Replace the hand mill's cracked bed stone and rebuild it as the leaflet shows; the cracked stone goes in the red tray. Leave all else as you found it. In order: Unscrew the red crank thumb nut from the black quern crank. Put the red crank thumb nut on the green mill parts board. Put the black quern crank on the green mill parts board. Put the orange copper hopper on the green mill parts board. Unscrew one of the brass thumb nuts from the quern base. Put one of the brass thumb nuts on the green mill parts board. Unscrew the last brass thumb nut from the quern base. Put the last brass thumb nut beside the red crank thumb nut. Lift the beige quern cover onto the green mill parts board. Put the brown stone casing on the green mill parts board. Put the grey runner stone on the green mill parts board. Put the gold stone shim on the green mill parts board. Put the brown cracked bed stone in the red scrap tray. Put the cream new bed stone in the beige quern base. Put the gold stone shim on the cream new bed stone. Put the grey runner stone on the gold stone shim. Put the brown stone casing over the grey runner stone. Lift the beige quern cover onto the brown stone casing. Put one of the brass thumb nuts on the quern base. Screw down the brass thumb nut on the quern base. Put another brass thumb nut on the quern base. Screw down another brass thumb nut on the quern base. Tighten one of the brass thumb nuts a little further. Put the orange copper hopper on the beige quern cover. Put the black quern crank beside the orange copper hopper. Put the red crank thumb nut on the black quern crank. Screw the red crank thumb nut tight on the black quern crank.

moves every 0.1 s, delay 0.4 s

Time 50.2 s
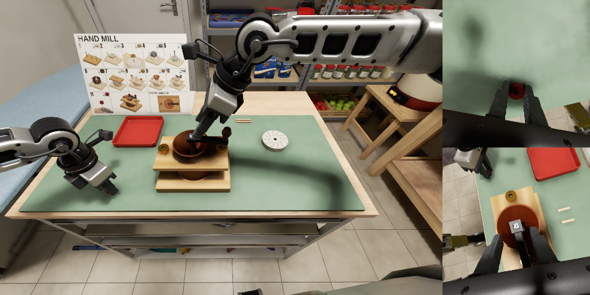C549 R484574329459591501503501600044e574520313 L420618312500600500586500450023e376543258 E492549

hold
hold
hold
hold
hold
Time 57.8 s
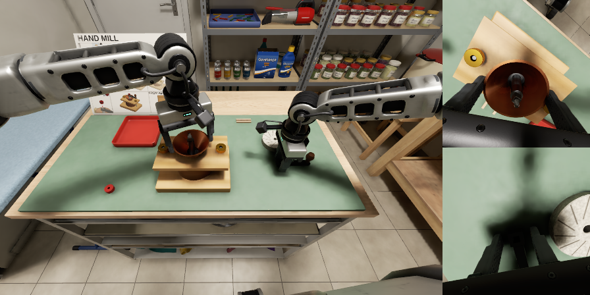C549 R548619334500600500500500600044e602532299 L480589329500600500407500463094e415534297 E492549

hold
R500489500500501500500 L500492500
R499477500500503500500 L500483500
R492465499500513500500 L500473500
R484458498500525500500 L499467500
R476459498500539500500e491482506 L499461500
R470466497500549500500e483480511 L498459499
R468474496500554500500 L490466499e494480495
R468480496500555500500 L479479498
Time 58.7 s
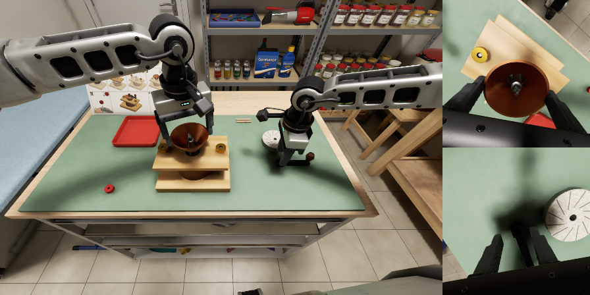C549 R545607334500600500514500599044e603529298 L480581329500600500407500463094e415531297 E492549

R467484496500555500500 L465493497
R467487496499555500500 L455504496
R467489497500555500500 L451513495
R467491497500555500500e472489511 L451518495
R467494496500555501500e470489510 L452521495
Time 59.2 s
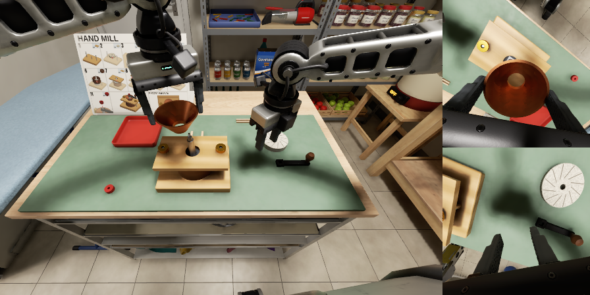C549 R527591332500600500592500538044e592519305 L471565328500600500407500463094e409522294 E492549

R468496497500555501500e471490508 L453522495
R470497497500552500500 L454524495
R473499497500547500500 L454525495
R479501497500535500500 L455526496
R487503498500523500500 L456527496
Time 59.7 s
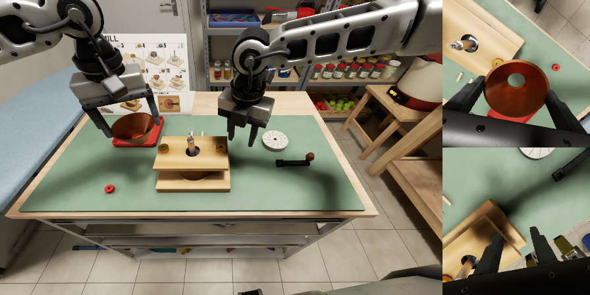C549 R509587330500600500580500440044e577514311 L445574326500600500407500463094e390528280 E492549

R494503499500512500500 L457528495
L457530495
R500500500 L458531496
L460531496
L468530497
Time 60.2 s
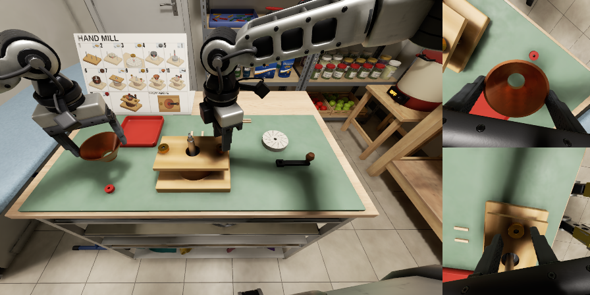C549 R500587329500600500535500406044e567512313 L420589324500600500407500463094e379535265 E492549

L476527498
L487521499e499502497
L495515499
L500507500
hold
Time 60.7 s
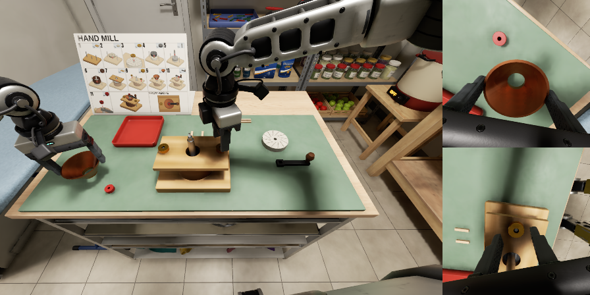C549 R500587329500600500535500406044e567512313 L401606322500600500407500463094e375540256 E492549

hold
R500508500 L500501500500500500516
R501515500
R501518500 L500500500
R500515500
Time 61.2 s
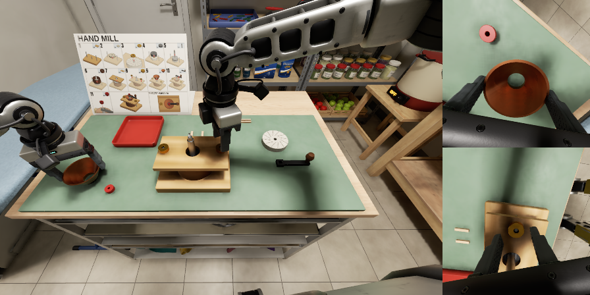C549 R500587329500600500535500406044e567512313 L400610322500600500407500463094e375540256 E492549

R500509499
hold
R500500500
R500500501500500501476
hold
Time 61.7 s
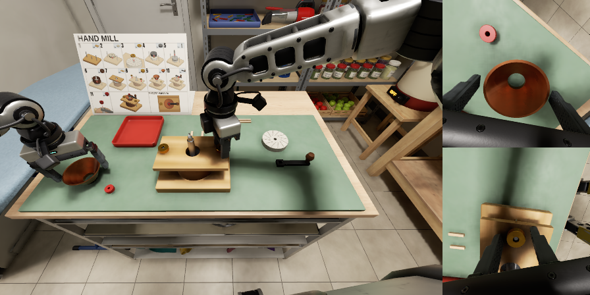C549 R500595329500600500535500406044e566516314 L400610322500600500407500463110e375540256 E492549

R500500500500500500500
hold
hold
R500500499500500500491
hold
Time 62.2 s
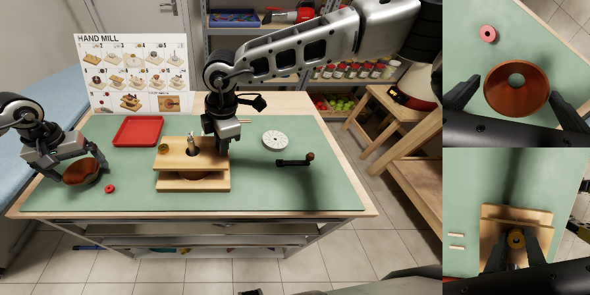C549 R500595329500600500535500406025e567516314 L400610322500600500407500463110e375540256 E492549

hold
R500500499500477500500
R500500499500453500500
R500500499500443500500
R500500499500442500500
R500500499500442500500e502502500
R500500499500442500500
R501500499500442500500
R501500499500443500500
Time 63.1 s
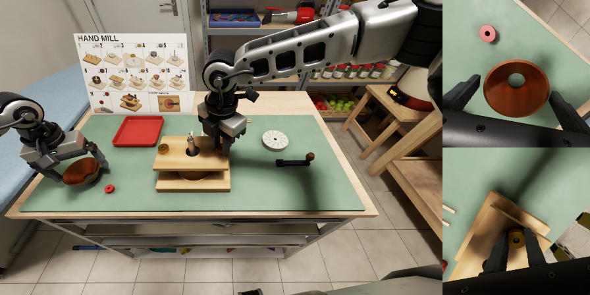C549 R500595329500600500585500447025e567519314 L400610322500600500407500463110e375540256 E492549

R501500499501443500500
R501500499501442500500
R501500499500442500500
R501500499500442500500e501501500
R501500499500442500500
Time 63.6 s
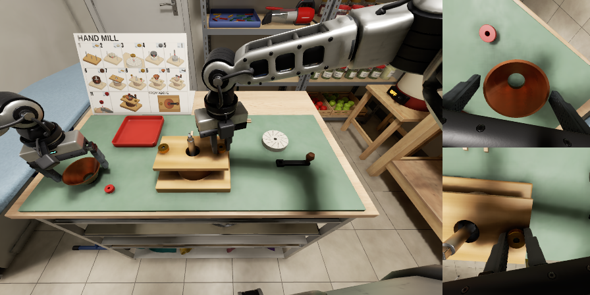C549 R500594329500600500588500548025e568521315 L400610322500600500407500463110e375540256 E492549

R501500499500442499500
R501500500500443499500
R501500500500443500500
R501500500500442500500
R501500500500443500500e500500500
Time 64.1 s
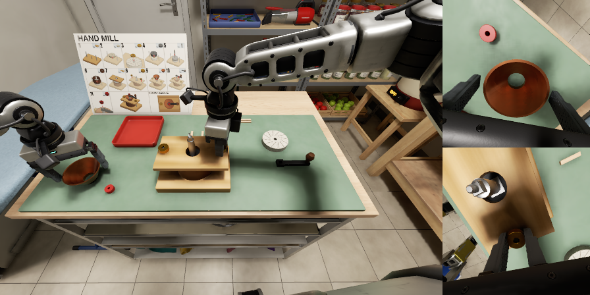C549 R500595329499600500499500600025e569523315 L400610322500600500407500463110e375540256 E492549

R501500500500443500500
R501500500501443500500
R501500500501443500500
R501500500500443500500
R501500500500443500500
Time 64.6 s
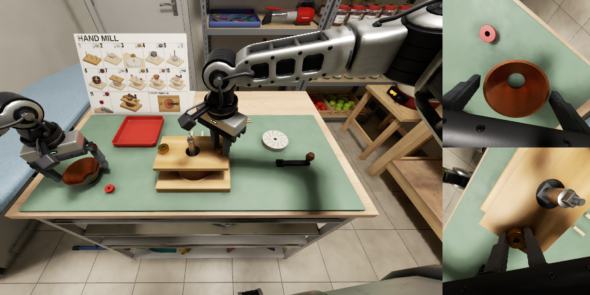C549 R500594329500600500417500556025e569524315 L400610322500600500407500463110e375540256 E492549

R501500500500443500500
R500500500500443500500e500499500
R500500500500447500500
R500500500500466500500
hold
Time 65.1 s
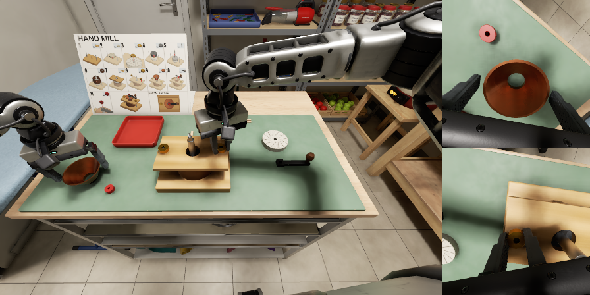C549 R500594329500600500416500446025e570527315 L400610322500600500407500463110e375540256 E492549

hold
hold
R500500500500525500515
R500500500500550500511
R500500500500559500500
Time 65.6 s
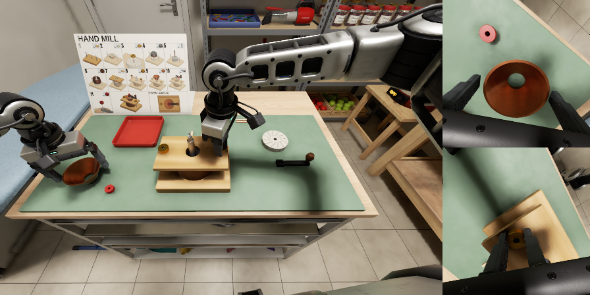C549 R500595329500600500463500407025e569527315 L400610322500600500407500463110e375540256 E492549

R500500500500559500500e499496500
R500500500500559500500
R500499500500560500500
R500500500500560500500
R500500500500559500500e500494499
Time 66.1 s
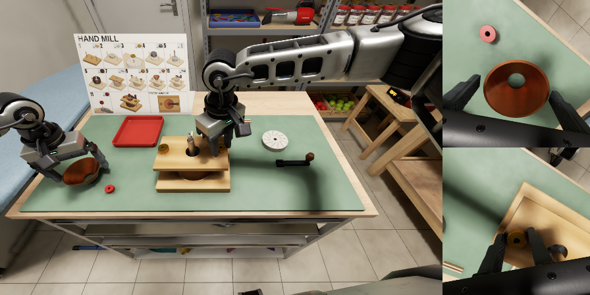C549 R500595329500600500412500452036e569526315 L400610322500600500407500463110e375540256 E492549

R500500500500559500500
R500499500500560500500
R500499500500560500500
R500500500500560500500
R500500500500559500500
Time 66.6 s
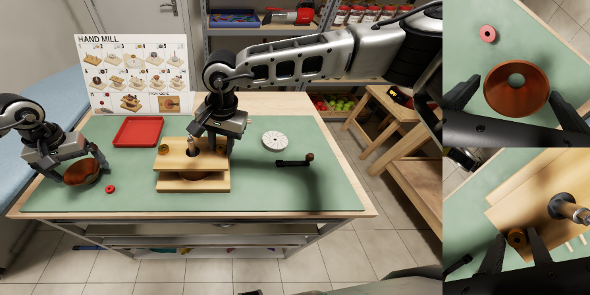C549 R500595329500600500412500548036e569524315 L400610322500600500407500463110e375540256 E492549

R500500500500559500500e498495500
R500500500500560500500
R500501500500560500500
R500501500500559500500
R500500500500559500500e498493499
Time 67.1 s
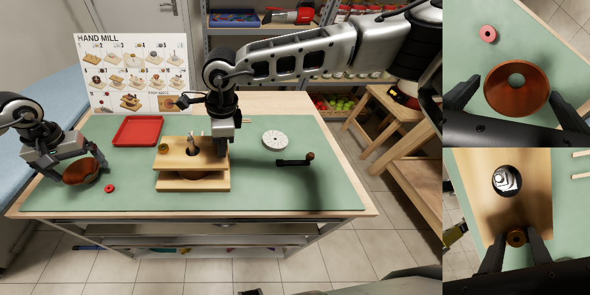C549 R500594329500600500516500599036e569522315 L400610322500600500407500463110e375540256 E492549

R500499500500560500500
R500499500500560500500
R500500500500559500500
R500501500500559500500
R500500500500560500500e497492499
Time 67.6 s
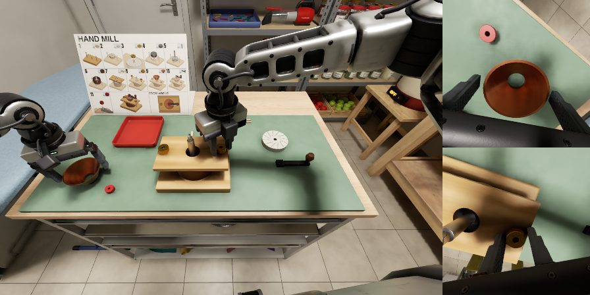C549 R500595329500600500596500529036e568520315 L400610322500600500407500463110e375540256 E492549

R500500500500560500500
R500500500500560500500
R500500500499551500484
R500500500499510500500
R500500499500465500500
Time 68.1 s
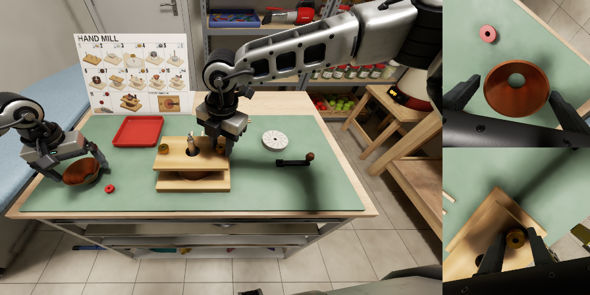C549 R500594329500600500568500427036e567517314 L400610322500600500407500463110e375540256 E492549

R500500500500444500491
R500500500500440500500e502503500
R500500500500440500500
R500500500500440500500
R501500499500440500500
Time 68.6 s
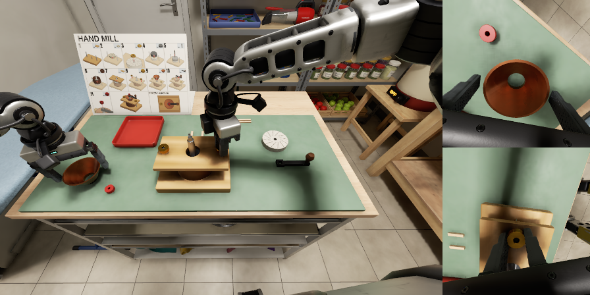C549 R500595329500600500554500416025e567518314 L400610322500600500407500463110e375540256 E492549

R501500499500440500500
R501500499500440500500
R501500500500440500500e502502500
R501500500500440501500
R501500500500440501500
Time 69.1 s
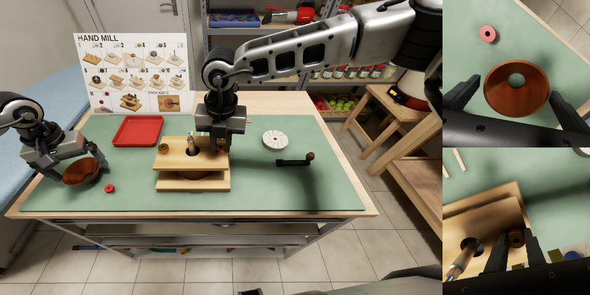C549 R500594329500600500599500513025e568520315 L400610322500600500407500463110e375540256 E492549

R501500500500440500500
R501500500500441500500
R501500500500441500500e501501500
R501500500500440500500
R501500500500440500500
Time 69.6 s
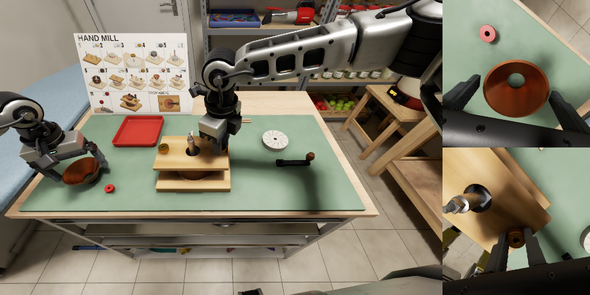C549 R500594329500600500532500595025e569522315 L400610322500600500407500463110e375540256 E492549

R501500500500440500500
R501500500500440500500
R501500500500440500500e501501500
R501500500500440500500
R501500500500440500500
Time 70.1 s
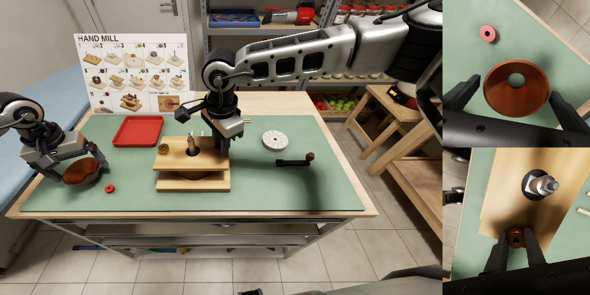C549 R500594329500600500429500570025e569524315 L400610322500600500407500463110e375540256 E492549

R501500500500440500500
R501500500500440500500
R500500500500440500500e500501500
R500500500500444500500
R500500500500465500500
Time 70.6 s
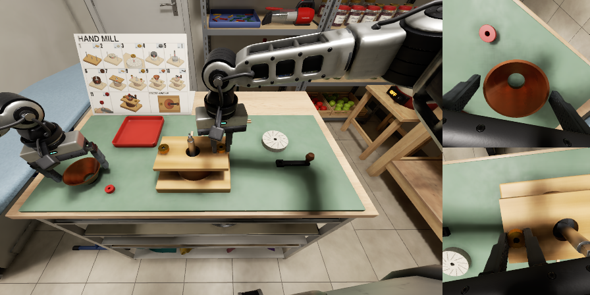C549 R500594329500600500403500477025e569526315 L400610322500600500407500463110e375540256 E492549

hold
R500500500500498500500
hold
hold
R500500500500525500514
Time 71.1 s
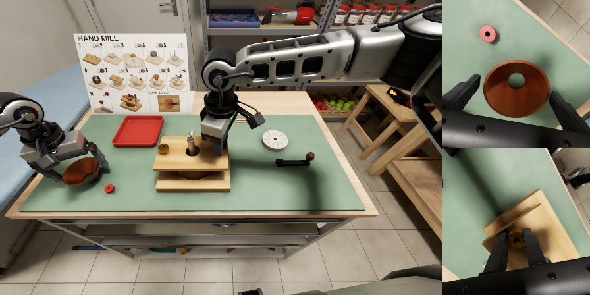C549 R500594329500600500465500406025e569527315 L400610322500600500407500463110e375540256 E492549

R500500500500550500511
R500500500500559500500e499496500
R500500500500560500500
R500499500500560500500
R500500500500560500500e501495499
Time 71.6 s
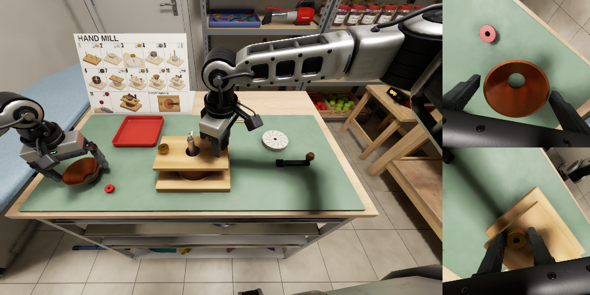C549 R500594329500600500435500424036e569527315 L400610322500600500407500463110e375540256 E492549

R500500500500560500500
R500500500500560500500
R500499500500560500500
R500500500500559500500
R500500500500559500500
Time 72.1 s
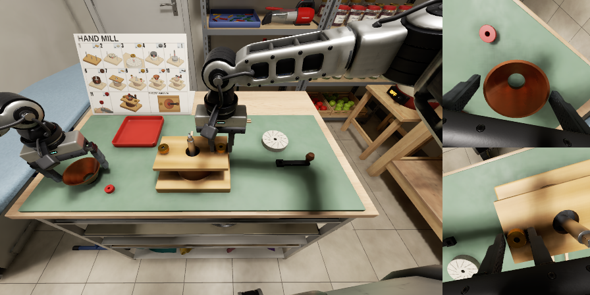C549 R500594329500600500403500526036e569524315 L400610322500600500407500463110e375540256 E492549

R500500500500560500500e501493499
R500500500500560500500
R500500500500560500500
R500500500500560500500
R500500500500560500500
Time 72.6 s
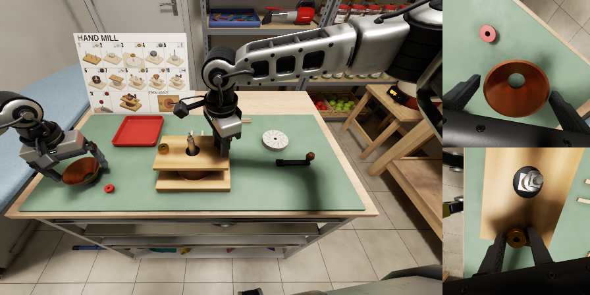C549 R500594329500600500481500598036e569522315 L400610322500600500407500463110e375540256 E492549

R500500500500560500500
R500500500500560500500e499492499
R500500500500559500500
R500500500500559500500
R500500500500560500500
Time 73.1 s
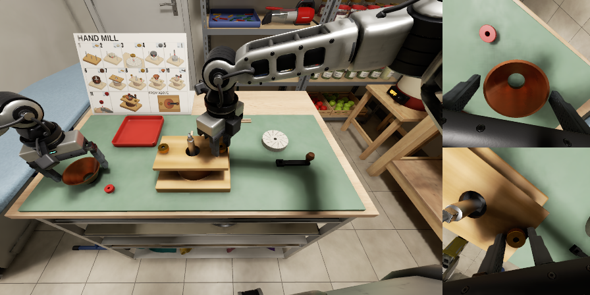C549 R500594329500600500580500559036e568521315 L400610322500600500407500463110e375540256 E492549

R500500500500560500500
R500500500499560500500
R500500500499560500500e497492499
R500500500500560500500
R500500500500551500484
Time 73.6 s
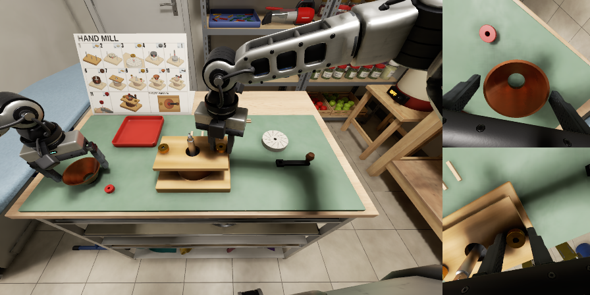C549 R500594329500600500589500454036e568518314 L400610322500600500407500463110e375540256 E492549

R500500500500510500500
R500500500500466500500
R500499500500444500500
R500499500500440500491
R500499500500440500500
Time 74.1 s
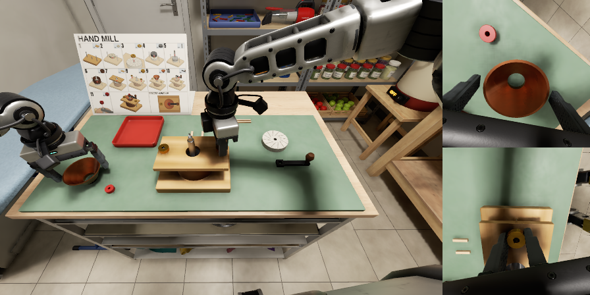C549 R500594329500600500527500404025e567516314 L400610322500600500407500463110e375540256 E492549

R500499500501440500500
R500499500501440500500e501502500 L500500500
R500499500500440500500
R501500500500440500500
R501500500501440500500
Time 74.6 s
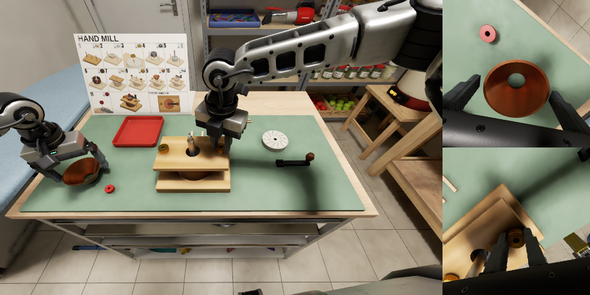C549 R500594329500600500595500468025e568519314 L400610322500600500407500463110e375540256 E492549

R501500500501440500500
R501500500500440500500e501502500
R501500500500440500500
R501500500500441500500
R501500500500441500500
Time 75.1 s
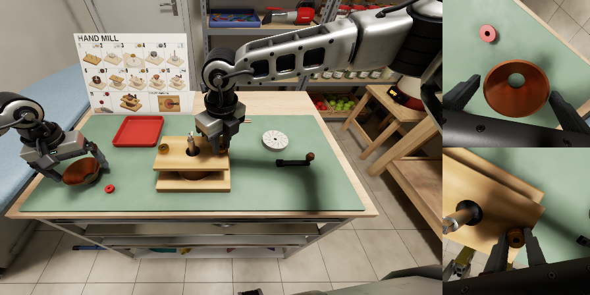C549 R500594329500600500561500579025e569522315 L400610322500600500407500463110e375540256 E492549

R501500500500440500500
R501500500500440500500e501501500
R501500500500440500500
R501500500500440500500
R501499500500440500500
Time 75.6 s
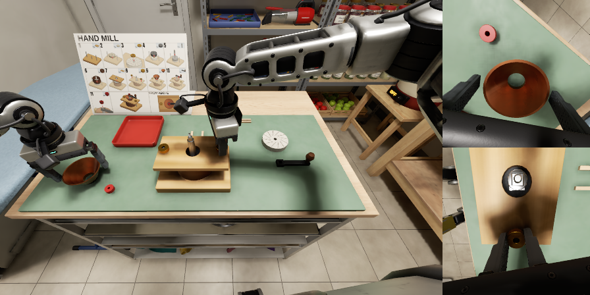C549 R500594329500600500456500590025e569524315 L400610322500600500407500463110e375540256 E492549

R501499500500440500500
R501499500500440500500e500500500
R500499500500440500500
R500499500500440500500
R500499500500440500500
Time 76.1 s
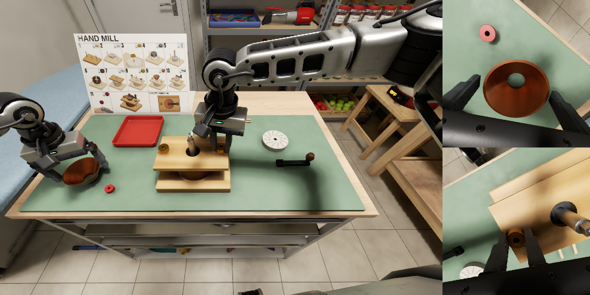C549 R500594329500600500400500499025e570526315 L400610322500600500407500463110e375540256 E492549

R500499500500444500500
R500500500500465501500
hold
R500500500500498500500
hold
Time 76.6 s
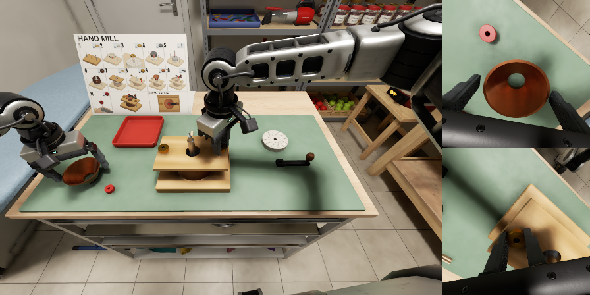C549 R500594329500600500447500415025e569527315 L400610322500600500407500463110e375540256 E492549

R500500500500504500514
R500500500500525500511e499496500
R500500500500547500500
R500500500500557500500
R500500500500560500500
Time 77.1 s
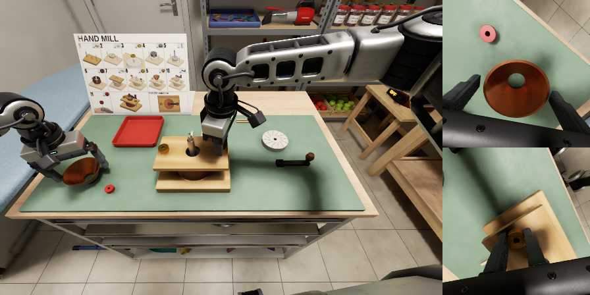C549 R500594329500600500464500407027e570527315 L400610322500600500407500463110e375540256 E492549

R500500500500560500500e501494499
R500500500500560500500
R500499500500560500500
R500499500500560501500
R500500500500559501500
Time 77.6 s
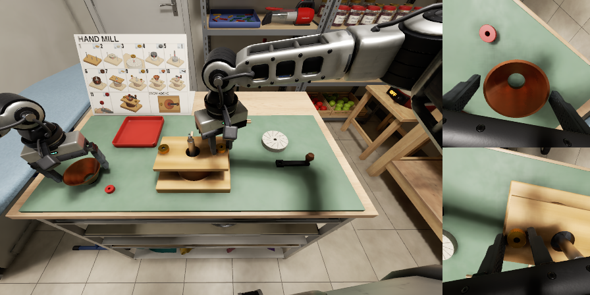C549 R500594329500600500402500481036e569525315 L400610322500600500407500463110e375540256 E492549

R500500500500559500500
R500500500500560500500e498495500
R500500500500560500500
R500500500500560500500
R500500500500560500500
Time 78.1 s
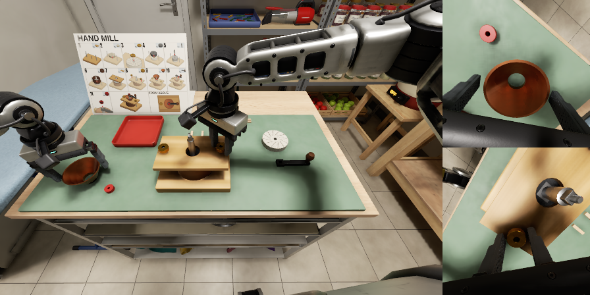C549 R500593329500600500440500580036e569524315 L400610322500600500407500463110e375540256 E492549

R500500500500560500500e500494499
R500500500500560500500
R500500500500560500500
R500500500500559500500
R500500500500559500500e499493499
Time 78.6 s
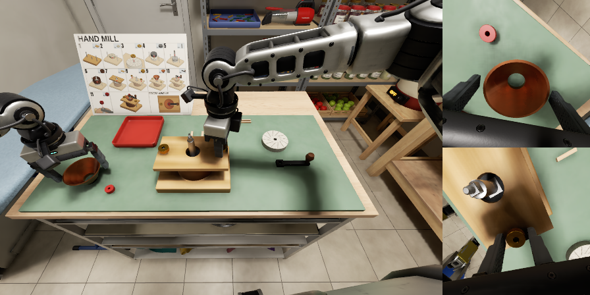C549 R500594329500600500546500589036e569522315 L400610322500600500407500463110e375540256 E492549

R500500500500560500500
R500500500500560500500
R500500500500560500500
R500500500500560500500
R500500500500560500500e498493499
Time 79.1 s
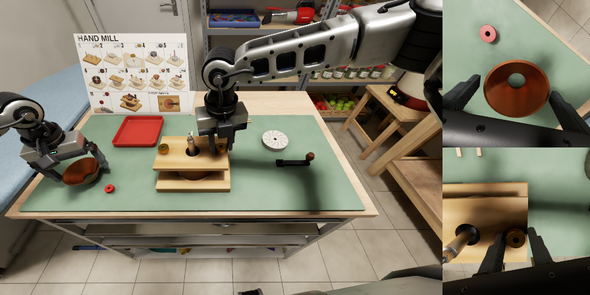C549 R500594329500600500600500508036e568520315 L400610322500600500407500463110e375540256 E492549

R500500500500559500500
R500500500500551500484
R500500500500510501500
R500500500500466500500
R500500500500444500500e500504501
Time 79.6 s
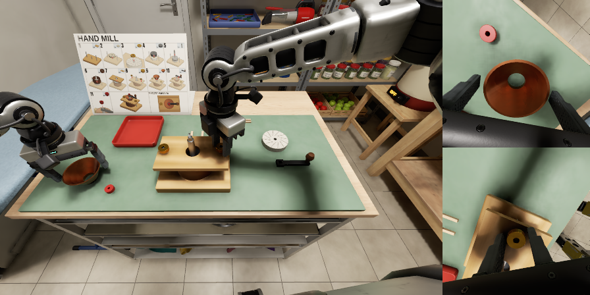C549 R500594329500600500541500409036e567516314 L400610322500600500407500463110e375540256 E492549

R500500500500440500491
R500500499500440500500
R500500499500440500500
R500500499500440500500
R500500499500440500500
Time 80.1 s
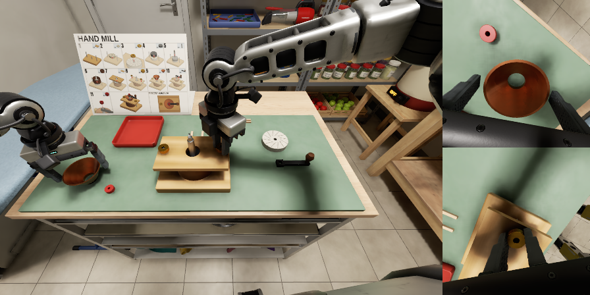C549 R500594329500600500579500439025e567518314 L400610322500600500407500463110e375540256 E492549

R501500499500440500500
R501500499500440500500e500501500
R501500499500440500500
R501500499501440500500
R501500500501440500500
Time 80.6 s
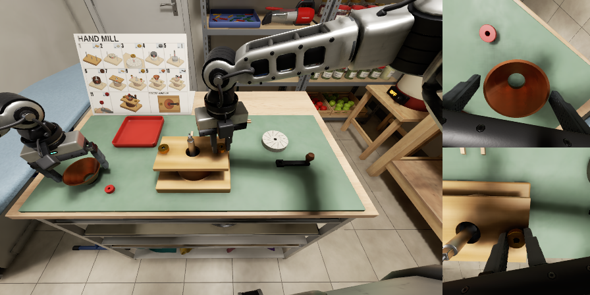C549 R500594329500600500589500545025e569521315 L400610322500600500407500463110e375540256 E492549

R501500500500440500500
R501500500500440500500
R501500500500440500500
R501500500501441500500e500500500
R501500500501441500500
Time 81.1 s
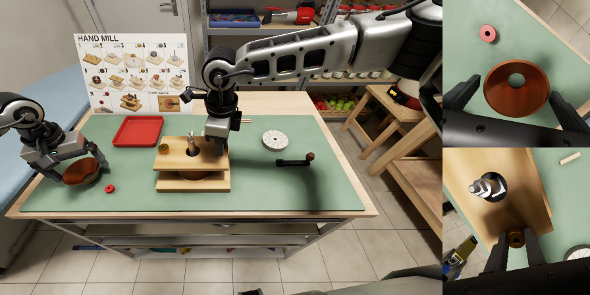C549 R500594329500600500498500600025e569523315 L400610322500600500407500463110e375540256 E492549

R501500500500440500500
R501500500500440500500
R501500500501440500500
R501500500500440500500
R500500500500440500500e500500500
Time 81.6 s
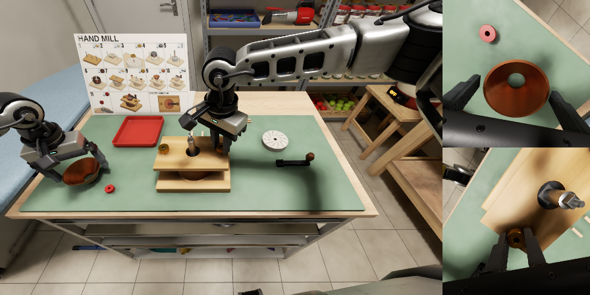C549 R500594329500600500415500552025e569524315 L400610322500600500407500463110e375540256 E492549

R500500500500440500500
R500500500500440500500
R500500500500444500500
R500500500500465500500
R500500500500487500500
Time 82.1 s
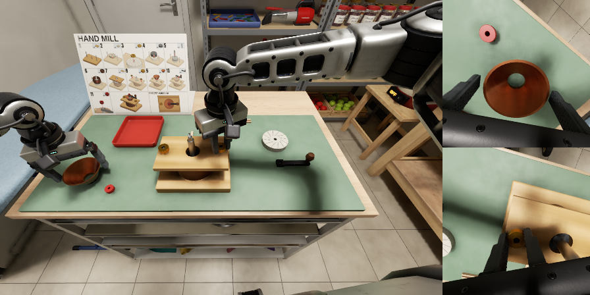C549 R500594329500600500423500436025e570526315 L400610322500600500407500463110e375540256 E492549

hold
hold
R500500500500525500515
R500500500500550500511e499496500
R500500500500558500500
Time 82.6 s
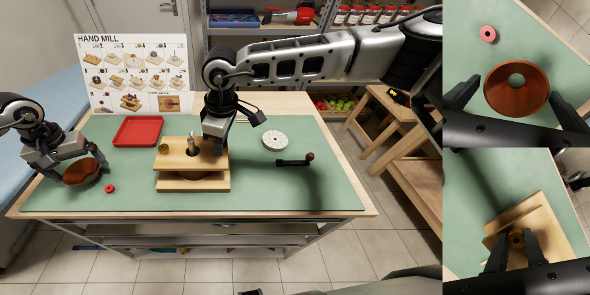C549 R500594329500600500467500406025e570527315 L400610322500600500407500463110e375540256 E492549

R500500500500558500500
R500500500500559500500
R500499500500560500500e501494499
R500499500500559500500
R500500500500559500500
